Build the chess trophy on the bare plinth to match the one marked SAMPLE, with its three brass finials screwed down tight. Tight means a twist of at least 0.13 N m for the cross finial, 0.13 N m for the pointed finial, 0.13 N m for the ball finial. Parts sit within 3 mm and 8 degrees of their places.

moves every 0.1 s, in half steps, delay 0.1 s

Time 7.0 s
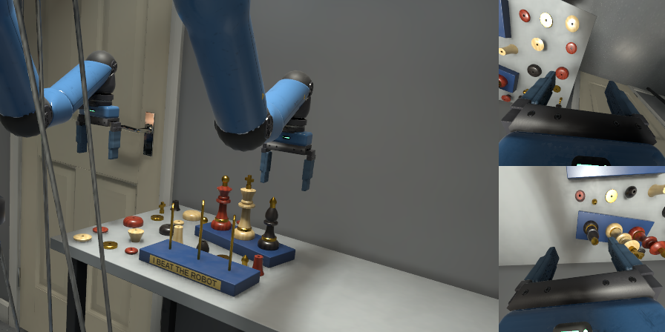C511 R528568543500600500409500542094e500524469 L406568578500600500409500542094e390534503

hold
R505500493502502500500 L502498500502502500500
R512502486504504499500 L502496502504506499500
R524502470506506497500 L506498501504512499500
R536502455509510495500 L510502503504520501500
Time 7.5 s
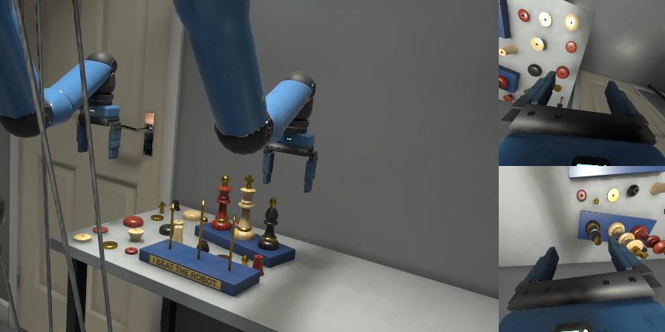C511 R530568540501600503410500544094e500527466 L406567578500600502411499546094e390534503

R544504439511514494500 L513506504506528503500
R545502429511516494500 L513510506507534505500
R540496426513516494500 L513512508505536505500
R536494424513516492500 L515514508503536508500
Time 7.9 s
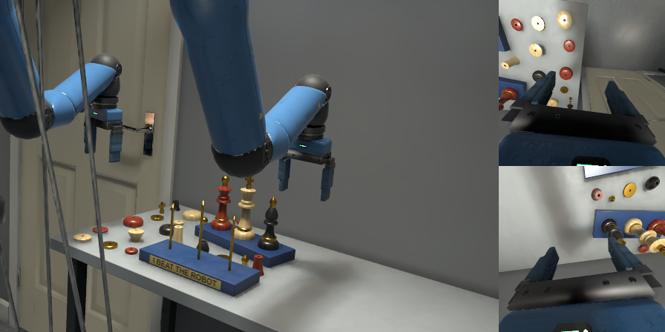C511 R540568525506599512416499554094e500535451 L409570580498600506425494566094e392535502

R530490423511516492500 L515516506501534510500
R525488420511516492500 L513518508501534510477
R521484420511516492500 L513518508501534510500
R515482419509514493500 L513518506504534512500
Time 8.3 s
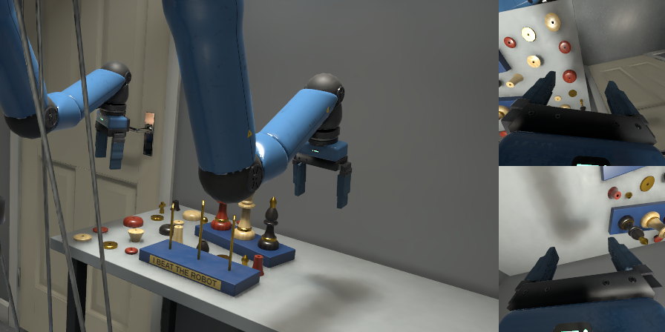C511 R545566510513597519422498563094e497540440 L412573581493599508443489582094e394534502

R511478420509514491500 L513518506502534512500
R507474418509516491500 L513520506502534512500
R501472419509516491500 L513520506502534514500
R497470422509514491500 L515522506500534514500
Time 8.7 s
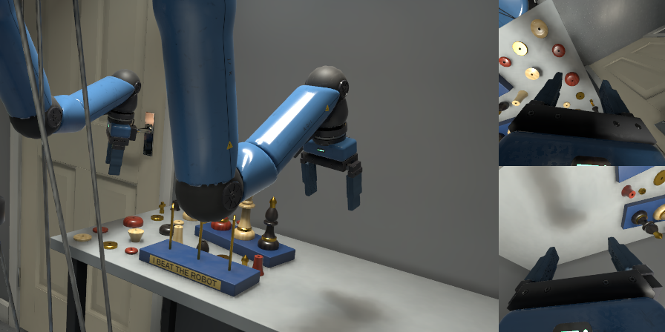C511 R547560489523594525431497572094e487545423 L415578583485598513471484594071e397534501

R494468424509514491500 L513520508500534514500
R488466429509514491500 L513520508502534514500
R487468437507512493500 L513522508502532516500
R489474451505510493500 L513522506500532516500
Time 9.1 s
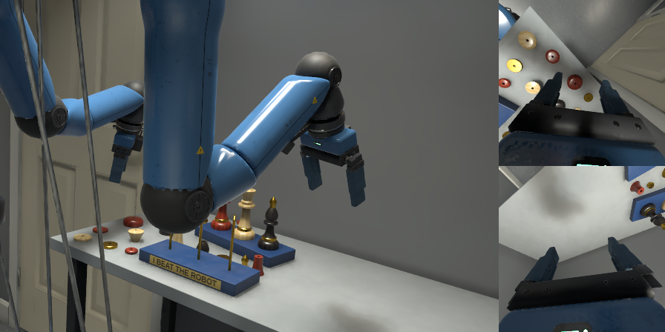C511 R545552474532590529438496579094e478546413 L418583585478596518498481598071e400533501

R491480465503508495500 L513522508500534514500
R495486476501504496500 L515522510500534514500
R496492486500502498500 L515524508500532514500
L515524508500532514500
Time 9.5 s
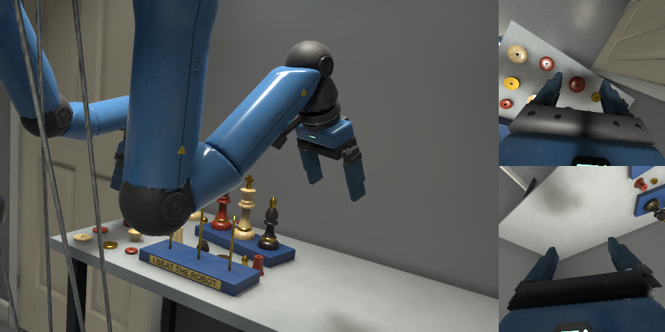C511 R544549468536589530441497581094e474545410 L421587586473594523522483596071e401533501

L513526508500534514500
L513528508500534514500
L515530506500534514500
L515530508498534514500
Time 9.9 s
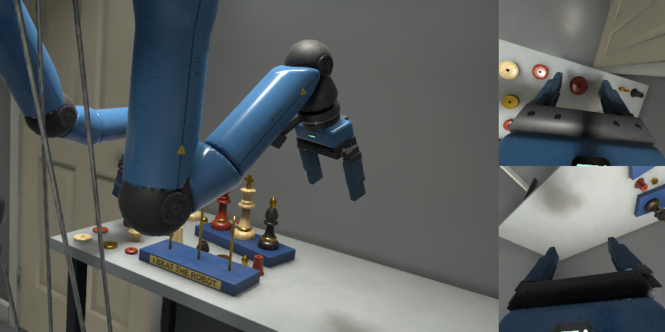C511 R544549468536589529441497581094e474545410 L425595588469590531551488585071e404532501

L513532508496532513500
L513534506495528511500
L513534504495524509500
L510532503495520507500
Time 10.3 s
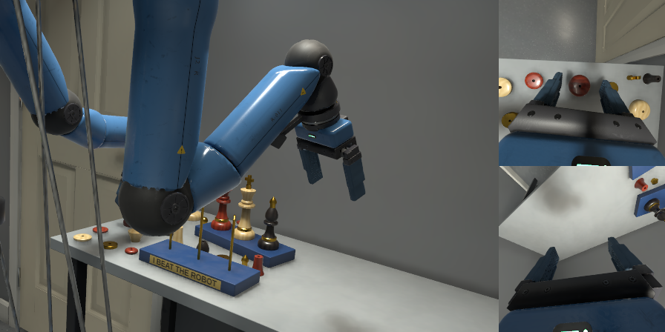C511 R544549468536589529441497581094e474545410 L428602590468588534569497572071e407530503

L504528501497514505500
L502520502498506502500
L500512500498502500500
hold
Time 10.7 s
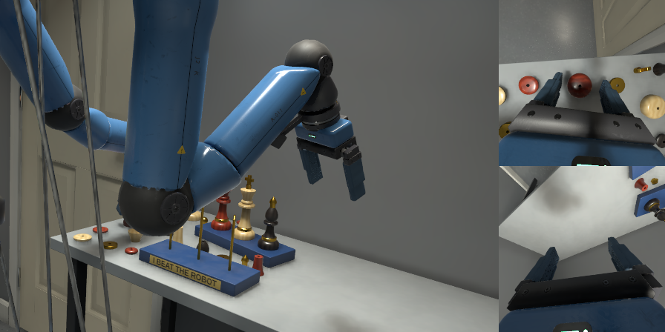C511 R544549468536589529441497581094e474545410 L429607590468588535574500568071e408529505

L500500498500500500500
hold
L500500500
L500506500
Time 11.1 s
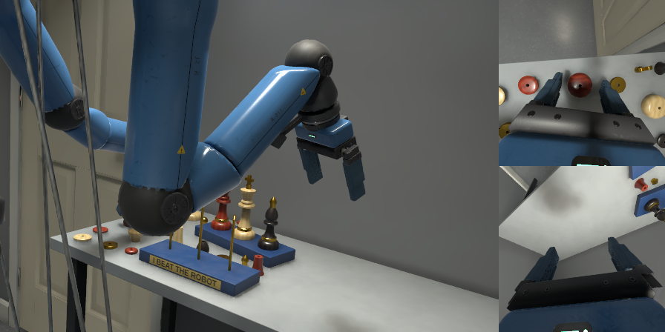C511 R544549468536589529441497581094e474545410 L429607590468588535574500567071e408529505

L500512498
L500520498
L500528500
L500526500
